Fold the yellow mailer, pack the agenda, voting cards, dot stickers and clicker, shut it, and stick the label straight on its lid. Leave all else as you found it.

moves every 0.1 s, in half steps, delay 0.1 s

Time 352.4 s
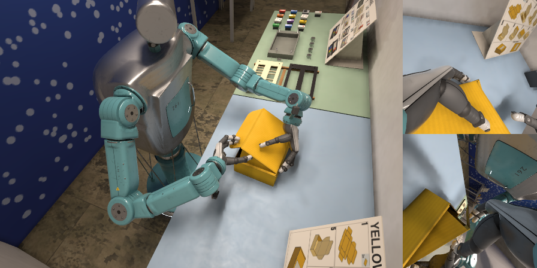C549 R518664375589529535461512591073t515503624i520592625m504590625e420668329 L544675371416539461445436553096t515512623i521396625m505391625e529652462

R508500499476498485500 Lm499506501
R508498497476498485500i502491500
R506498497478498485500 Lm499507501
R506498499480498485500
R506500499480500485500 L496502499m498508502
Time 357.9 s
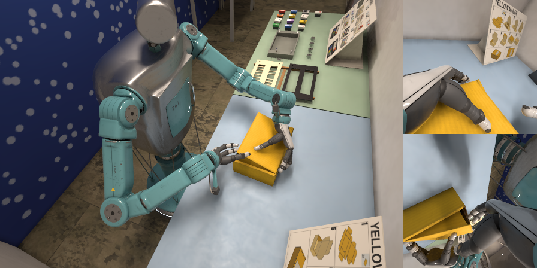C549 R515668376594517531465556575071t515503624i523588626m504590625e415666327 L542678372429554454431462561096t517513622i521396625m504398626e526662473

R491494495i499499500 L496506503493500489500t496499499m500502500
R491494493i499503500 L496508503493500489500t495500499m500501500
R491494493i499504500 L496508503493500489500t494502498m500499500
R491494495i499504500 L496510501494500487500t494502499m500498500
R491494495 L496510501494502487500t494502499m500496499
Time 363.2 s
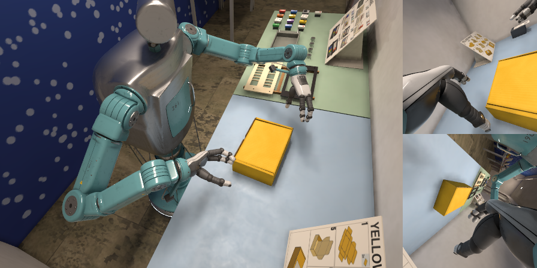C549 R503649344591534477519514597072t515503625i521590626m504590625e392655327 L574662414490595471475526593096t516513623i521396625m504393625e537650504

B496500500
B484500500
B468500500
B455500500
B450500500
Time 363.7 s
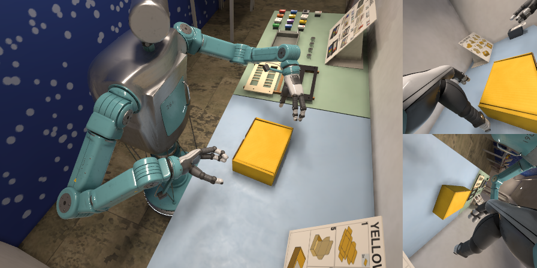C549 R492649349591534477519514597072t515503625i521590626m504590625e381655331 L563662418490595471475526593096t516513623i521396625m504393625e526650509

B454500500
B465500500
B481500500
hold
hold
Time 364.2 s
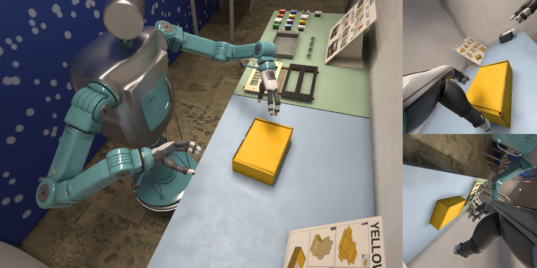C549 R477649356591533477519514597072t515503625i521590626m504590625e366655338 L548662425490595471475526593096t516513623i521396625m504393625e511650515

hold
hold
hold
hold
R493504489506504497500t500502500i500499500m500497500
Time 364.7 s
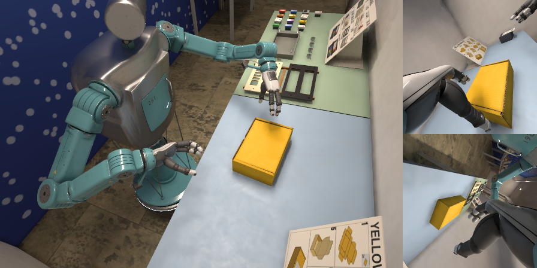C549 R478649355591534477519514597072t515503625i521590626m504590625e367655338 L549662425490595471475526593096t516513623i521396625m504393625e512650515

R485508478513508496500t500508500i500493500m500492500
R476512467519512492500t500511500i500490500m500488500
R471516458524514489500t500511500i500490500m500488500
R468518452526516487500t500510500i500489500m500489500
R466518451528516487500t500508500i500495500m500495500
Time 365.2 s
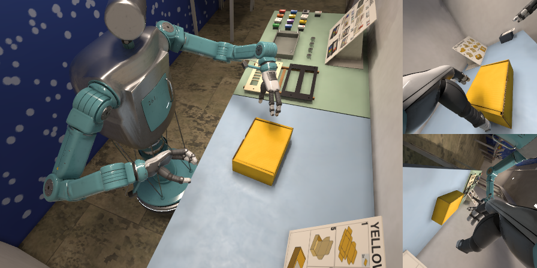C549 R472652347591531474528497596049t515514625i521580626m504577625e361663348 L549662425490595471475526593096t516513623i521396625m504393625e511650515

R468516452528516487500t500502500i500494500m500497500
R470516454528516487500t500503500
R468518454528518489500t500502499i500495499m500498500
R466520451528518489500t500501500i500499500m500499500
R466518451528516487500t500501500
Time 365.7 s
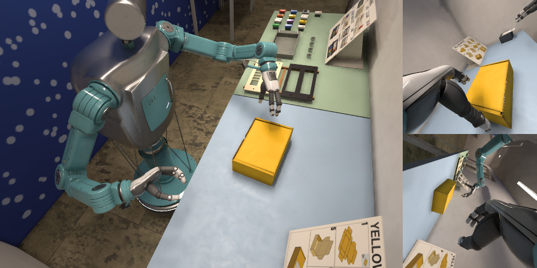C549 R463656334590528468540470586036t515521624i521571625m504572625e357672364 L549662425490595471475526593096t516513623i521396625m504393625e511650515

R468518452528516487500
R470516454526516489500
R470516454526518489500e503510527
R470516454528518487500
R468516454528516487500
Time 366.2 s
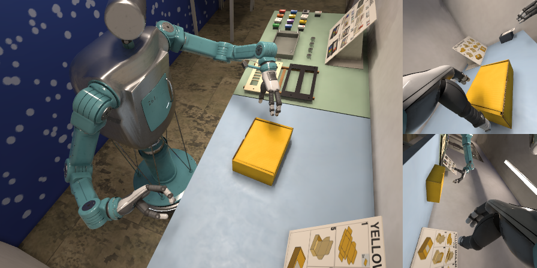C549 R454661320588527461547443567036t515521624i521572626m504572625e359677375 L549662425490595471475526593096t516513623i521396625m504393625e511650515

R470516452528516487500
R472518450528518487500
R472518450528518489500
R470516450528516489500e506504503
R468516450528516487500
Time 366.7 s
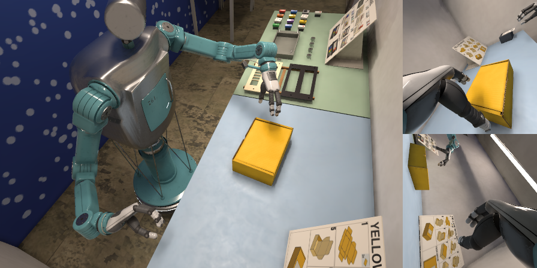C549 R447665308585528455548425545036t515521624i521572626m504572625e362679378 L549662425490595471475526593096t516513623i521396625m504393625e511650515

R468516452528518487500
R468516454528518489500
R466516451526516489500
R468518452526516487500e502502496
R468518452528518487500
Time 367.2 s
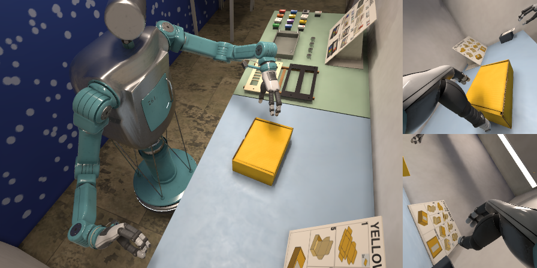C549 R438669295581530450543412518036t515521624i521572626m504572625e364681378 L549662425490595471475526593096t516513623i521396625m504393625e511650515

R470516454528518489500
R472516454526516489500
R476520453524514487500
R482522447522512487500
R493526443516510488500
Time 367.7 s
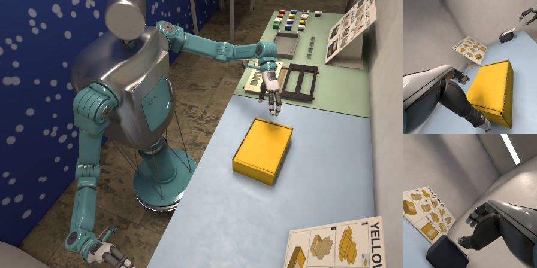C549 R430674283578533447533406490036t515521624i521572626m504572625e366681377 L549662425490595471475526593096t516513623i521396625m504393625e512650515

R504532440509506489500
R508530449503502490500e538498454
R509524461501502492500
R505512478
hold
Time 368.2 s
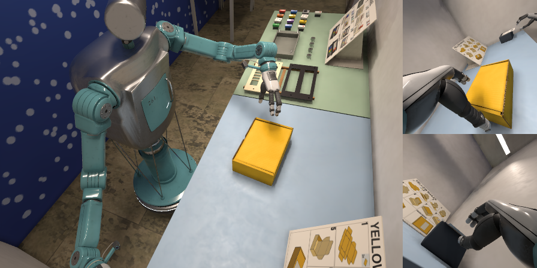C549 R431681269579529446524404483036t515521624i521572626m504572625e376682366 L549662425490595471475526593096t516513623i521396625m504393625e511650515

hold
hold
R500502500t500503500i500496500m500498500
R504502497t500505500i500494500m500495500
R509500495
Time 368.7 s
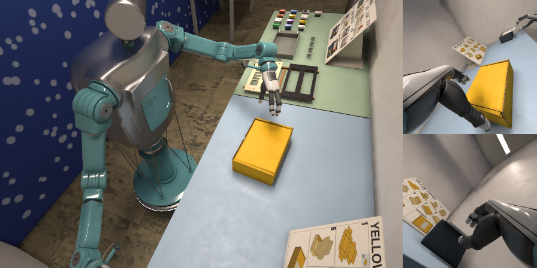C549 R431681269579529446524404483033t515523624i521571626m504571625e376682366 L549662425490595471475526593096t516513623i521396625m504393625e511650515

R509500493t500502500i500497499m500499500
R509500493t500506499i500495499m500498500
R509500493t500502500i501500500
R509500495t500504499i500497500
R509500495t499499500i500502500
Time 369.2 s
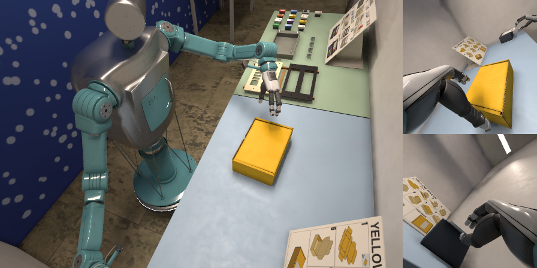C549 R433681268579529446524404483022t516529624i521565625m504567625e377681364 L549662425490595471475526593096t516513623i521396625m504393625e511650515

R511500493
R511500493
R511500493
R509500493
R509500493
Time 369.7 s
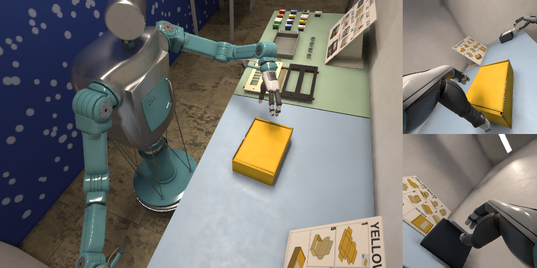C549 R436681266579529446524404483024t515528624i521566625m504566625e379681362 L549662425490595471475526593096t516513623i521396625m504393625e511650515

R511500493
R511500493
R509500493
R509500493
R509500493
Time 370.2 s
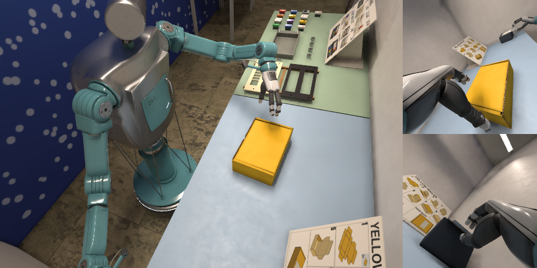C549 R439681264579529446524404483024t515528624i521566625m504566625e382681360 L549662425490595471475526593096t516513623i521396625m504393625e511650515

R509500491
R509500493
hold
hold
R500500500
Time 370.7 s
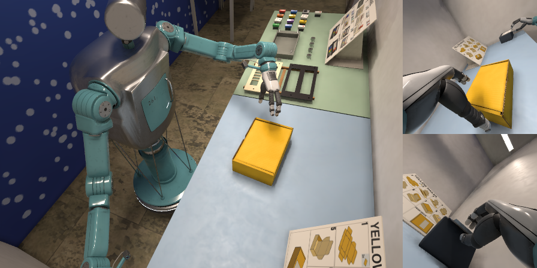C549 R441681263579529446524404483024t515528624i521566625m504566625e383680358 L549662425490595471475526593096t516513623i521396625m504393625e511650515

hold
Rt500503500i500497500m500496500
Rt500504500i500496500m500495500
Rm500495500
Rt500503500i500496500m500495500
Rt500503500i500496500m500495500
Ri500496500m500495500
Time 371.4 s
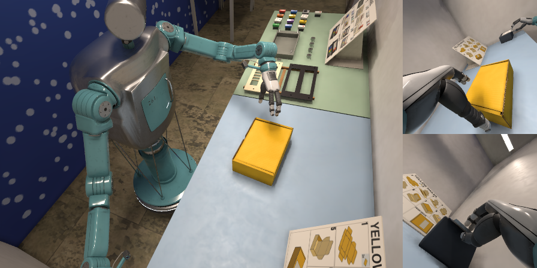C549 R441681263579529446524404483015t515532624i521562625m504561625e383680358 L549662425490595471475526593096t516513623i521396625m504393625e511650515

Rt500503500i500496500m500495500
Rt500503500i500496500m500495500
Rt500503500i500496500m500495500
Rt500503500i500495500m500498500
Rt500503500i500495500m500500499
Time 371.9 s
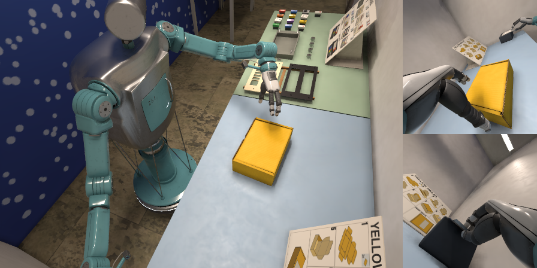C549 R441681263579529446524404483004t515536624i521556625m504554626e383680358 L549662425490595471475526593096t516513623i521396625m504393625e511650515

Rt500504500i500495500
Ri500499500
Rt500504500
Rt500503499i500495498m500499500
Rt501507497i499491497m500497499
Rt501511495i499488495m500495498
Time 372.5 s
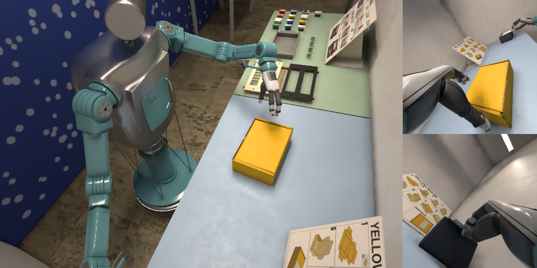C549 R441681263579529446524404483000t515540624i521553626m504554625e383680358 L549662425490595471475526593096t516513623i521396625m504393625e511650515

Ri499489496
Rt501512496
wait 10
R500500500
R498496502
R496492503
R494490503
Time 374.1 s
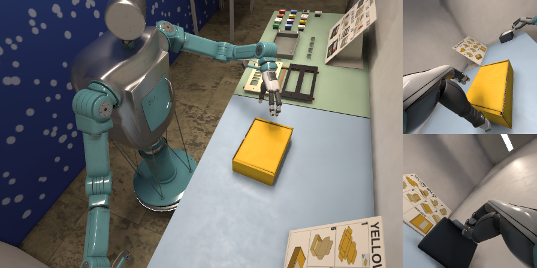C549 R441681263579529446524404483000t515540624i521551626m504552625e383680359 L549662425490595471475526593096t516513623i521396625m504393625e511650515

R493490505
R500502500
hold
hold
R500502500
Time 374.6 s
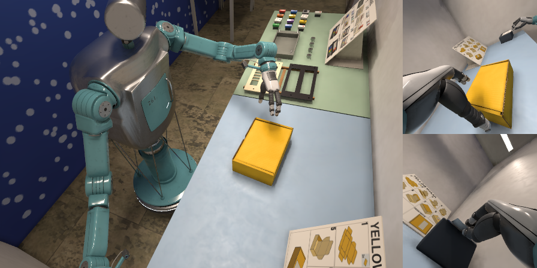C549 R440680263579529446524404483000t515540624i521551626m504552625e383680359 L549662425490595471475526593096t516513623i521396625m504393625e511650515

hold
hold
R500498500
R498496500
R498492502
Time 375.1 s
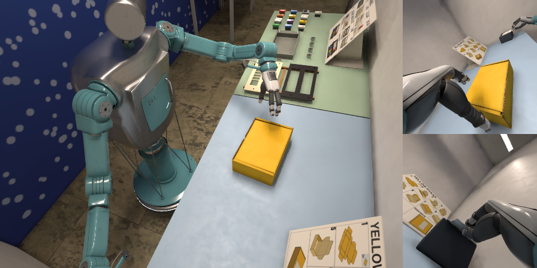C549 R440680263579529446524404483000t515540624i521551626m504552625e383680359 L549662425490595471475526593096t516513623i521396625m504393625e511650515

R498488502
R496486503
R496488503
R498488504
R500488502
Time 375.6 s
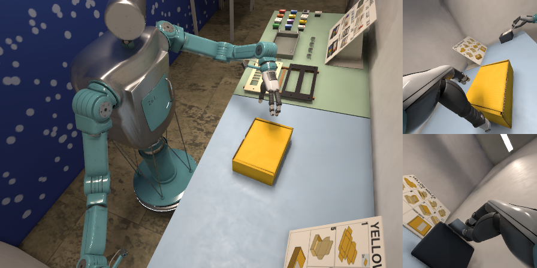C549 R440677263579529446524404483000t515540624i521551626m504552625e381680360 L549662425490595471475526593096t516513623i521396625m504393625e511650515

R500486502
R500486502
R498488504
R498488504
R500490502
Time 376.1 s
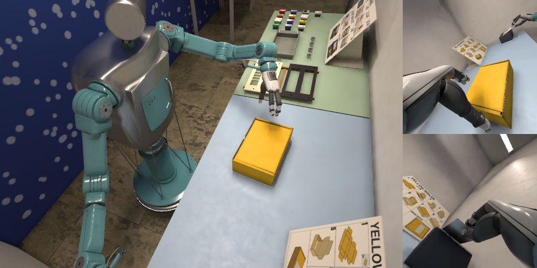C549 R439674264579529446524404483000t515540624i521551626m504552625e379680360 L549662425490595471475526593096t516513623i521396625m504393625e511650515

R500490502
R500488502
R498488502
R500490502
R500490502
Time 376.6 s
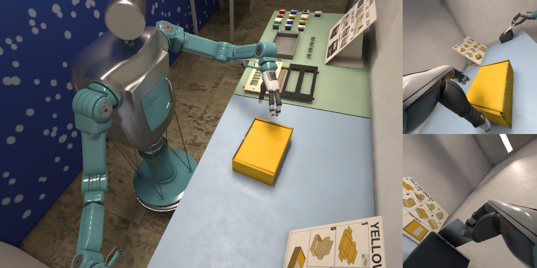C549 R439671265579529446524404483000t515540624i521551626m504552625e378680361 L549662425490595471475526593096t516513623i521396625m504393625e511650515

R500488502
R500488502
R499488504
R499490504
R498490504
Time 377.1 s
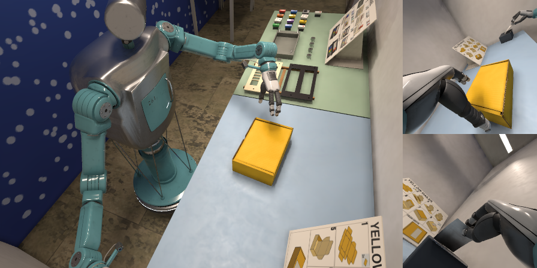C549 R439668265579529446524404483000t515540624i521551626m504552625e377680361 L549662425490595471475526593096t516513623i521396625m504393625e511650515

R498488504
R499488504
R500488502
R500492502
hold
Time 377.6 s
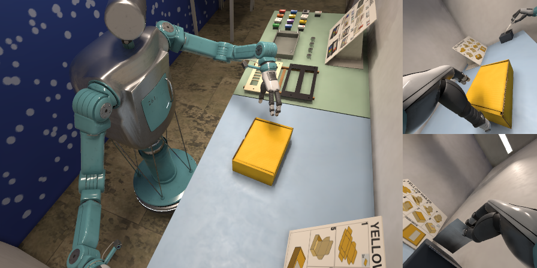C549 R439665266579529446524404483000t515540624i521551626m504552625e375680362 L549662425490595471475526593096t516513623i521396625m504393625e511650515

hold
R502500502 Lt500499500i500501500m500501500
R506494513e487500506 L502500496t499494502i500506501m500506500
R510486530 L503502492502500498500t499489501i500511500m500512500
R518480549 L503502490t500485501m500512500
R526478566502498502500 L505502489502500498500t500488500i500505498m500512500
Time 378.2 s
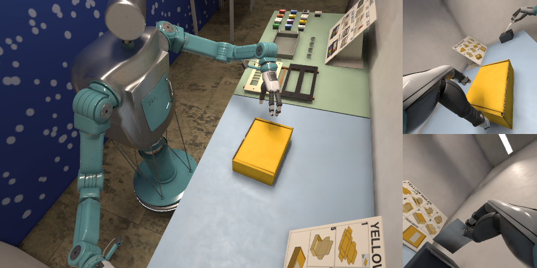C549 R440663270579529446524404483000t515540624i521551626m504552625e372680366 L549662423490596472475525594085t515504625i521406627m504402625e512650514

R531480572 L508502487504502499500t500490500i500506499m500512500
R535484573502498502500 L506502485504502499500t500488500i500511500m500512500
R539490571e476498533 L506504485t500488500i500513500m500512500
R541490572502498502500 L506502485502500496500t500489500i500512500m500512500
R544492570 L506502485504500497500t500491500i500512500m500512500
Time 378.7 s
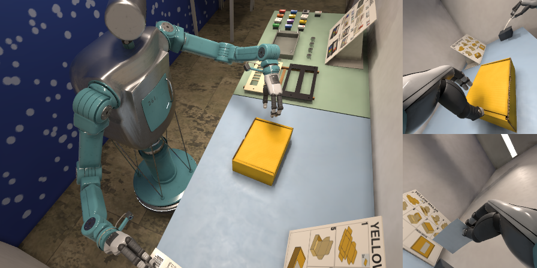C549 R450659289579532447526405482000t515540624i521551625m504552625e365680375 L551663420491596475476523594051t515486625i521420625m504420625e513648509

R544492570502498502500 L506502485t500491500i500512500m500512500
R546494570 L508504487504502499500t500490500i500512500m500512500
R548496571500498502500 L506502485t500490500i500512500m500512500
R548498571 L506502485502500498500t500489500i500505500m500506500
R547500572500498500500 L508502485502500496500t500490500i500506500m500505500
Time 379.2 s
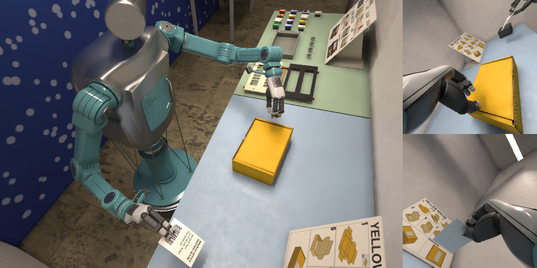C549 R462657308578534448528406481000t515540624i521551625m504552625e362680379 L552664416493597478478520595018t515472625i521438626m504439626e514647504

R548500571 L506502487504500497500t500495500
R548498567500498500500e508504497 L506504487t500497499i500503499m500502499
R548498567 L506504485504502499500t501490496i500507497m500504498
R548498571e518510500 L506502485t500499500i500501500m500501500
R546498570500498500500 L506502485502500496500i500499501
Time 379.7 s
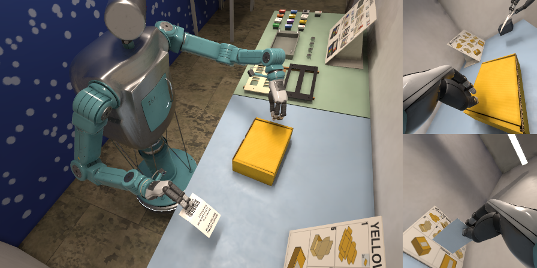C549 R473657324579534449528406481000t515540624i521551625m504552625e364681380 L554664413494598481479518596004t515463624i521444624m504443625e515645501

R544496570500496500500e527514509 L508502485504500497500
R544498568 L506502485
R546498568 L506502485502500498500
R550500569e547520526 L506504487502500498500
R552500567e550518520 L506502485504502499500
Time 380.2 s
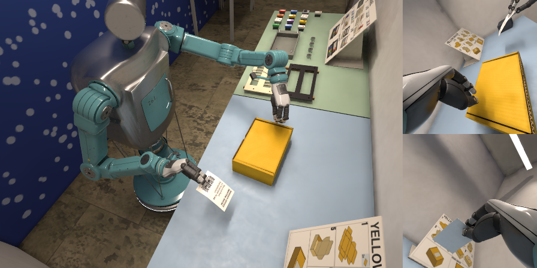C549 R485656343579534450528406482000t515540624i521551625m504552625e372685383 L556665409496599484479515597006t515464625i521443625m504443625e515643496

R552502565e548514504 L506502485504502499500
R553504563e548510490 L506502485504500497500
R555504561500500500500e554510485 L506504487
R559504562498500498500e563508482 L508502485502500498500
R559506562t502512495e567506482 L508502485502502498500
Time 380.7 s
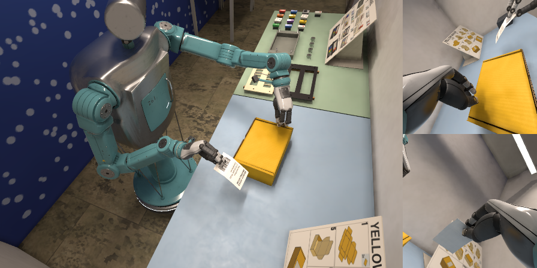C549 R499657360579534449528406482000t515540624i521551625m504552625e386689385 L557666405498599487480512597006t515464625i521443625m504443625e516641491

R559508560e568502484 L506502485504502497500
R557508560500500500500e570498487 L506502487
R557508560498500498500e574494489 L508502487502500498500
R559510560e576490491 L508504487504500499500
R561512558e577486496 L506504485
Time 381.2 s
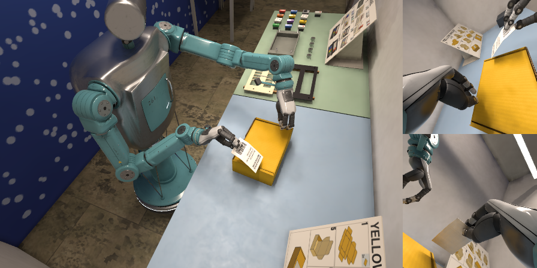C549 R517659377580531448526405483000t515541623i521551625m504552625e408689381 L559667401499600490482510598006t515464625i521443625m504443625e515637484

R559514558500500500500 L506502485502502496500
R555516557 L506502487502502496500
R544514548e546492532 L505502491502500498500
R532510532 L503502490
R516506516 L503500494502500498500
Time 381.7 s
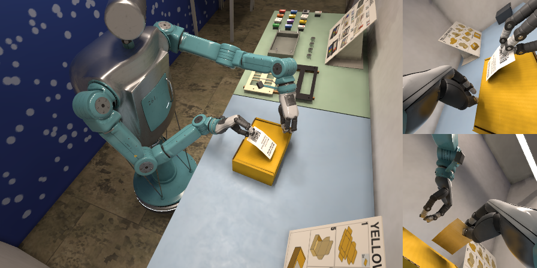C549 R530662390580531448526405483000t515541623i521551625m504552625e421686386 L561667398501600493483507598006t515464625i521443625m504443625e515635480

hold
R500500500 L500500500500500500500
L500502500
hold
R502502498
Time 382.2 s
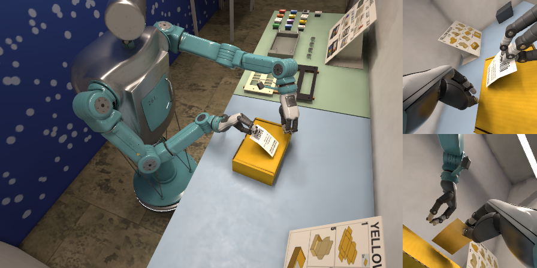C549 R532663392580531448526405483000t515541623i521551625m504552625e423686387 L561667397501600493483507598006t515464625i521443625m504443625e515634479

R502504498502500498500
R504506499504500499500
R502506498504498499500
R502504496
R502504496502500498500
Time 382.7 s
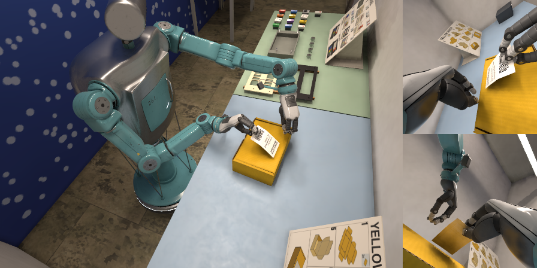C549 R533664392580531449525405481000t515541623i521551625m504552625e424686387 L561667397501600493483507598006t515464625i521443625m504443625e515634479

R502506498
R502508500
R500506500
R500506500
R500506500
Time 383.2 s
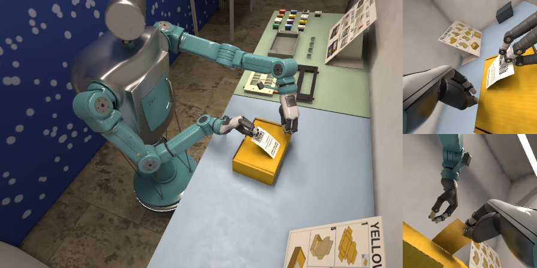C549 R533666392581531449524405480000t515541623i521551625m504552625e424686387 L561667397501600493483507598006t515464625i521443625m504443625e515634479

R500506500
R498508502
R496510501502500502500
R496510501
R496508501502500502500
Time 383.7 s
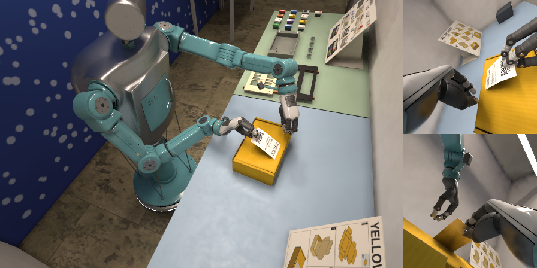C549 R533668392580532450525405480000t515541623i521551625m504552625e423686387 L561667397501600493483507598006t515464625i521443625m504443625e515634479

R496510503501500504500
R494510503
R496510503502500502500
R496510501502500502500
R496508501503500504500
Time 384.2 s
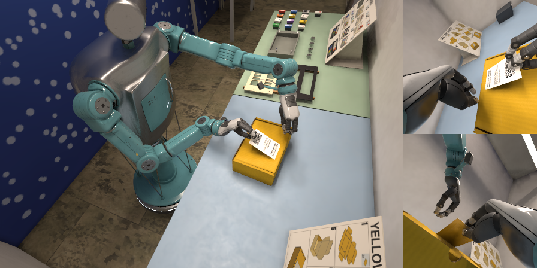C549 R531670393579535450527406478000t515541623i521551625m504552625e421687388 L561667397501600493483507598006t515464625i521443625m504443625e515634479

R496508501
R498510502501500504500
R498510502501500504500t502511496m501496498
R498508500
R498506500502500502500
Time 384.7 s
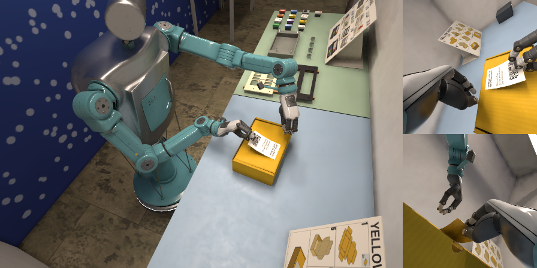C549 R530673393578538451531408477000t515541623i521551625m504552625e420687389 L561667397501600493483507598006t515464625i521443625m504443625e515634479

R500508500502500502500
R500506502502500502500
R500506502502500502500
R498504502502500502500
R498506502501500504500
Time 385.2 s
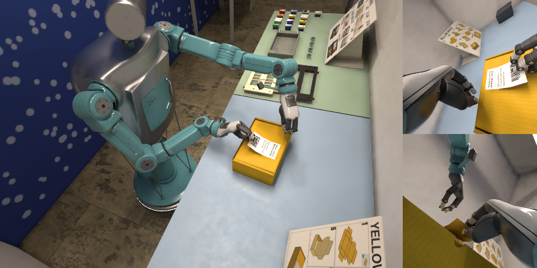C549 R530675393577541451532409475000t516541623i521550625m505552624e419687390 L561667397501600493483507598006t515464625i521443625m504443625e515634479

R500506502
hold
hold
R500500500
hold
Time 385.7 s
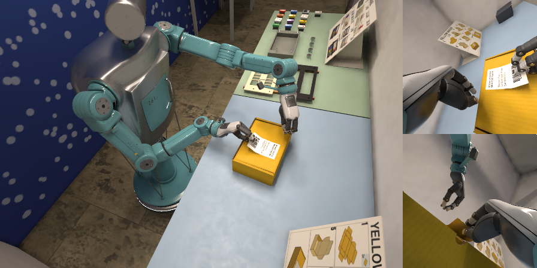C549 R530676393577542452534409475000t515541623i521550625m505552624e419687390 L561667397501600493483507598006t515464625i521443625m504443625e515634479

hold
L497502496
L489506489
L482510480
L479514471502500500500
L476514469
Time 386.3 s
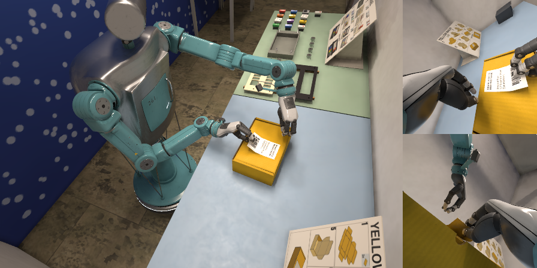C549 R530676393577542452534409475000t515541623i521550625m505552624e419687390 L559669395501600493483507598006t515464625i521443625m504443625e514635478

L474514468
L473516472
L475518475502498500500
L477522477
L479524477
